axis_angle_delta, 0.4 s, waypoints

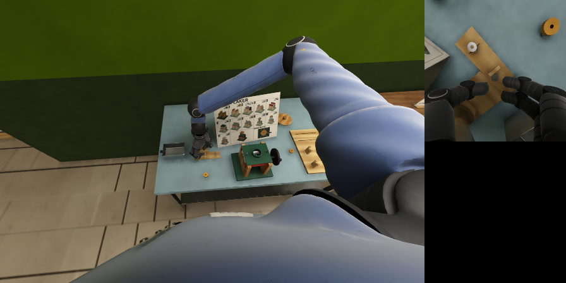R 615 -51 21, 0 0 -100, -62 79 0, 22, tips 0 -23 159, 15 22 160, -15 22 160. Base. Camera 127 -19 889, 53 -11 -84, -20 -98 0

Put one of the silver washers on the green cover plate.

position: 0.1 -0.1 -2.8; rotation: 0.24 0.30 0.92 4.4; gripper: 2.2; thumb: 0.0 0.0 0.0; index: 0.0 0.0 0.0; middle: 0.0 0.0 0.0
base: 0.0 0.0 0.0
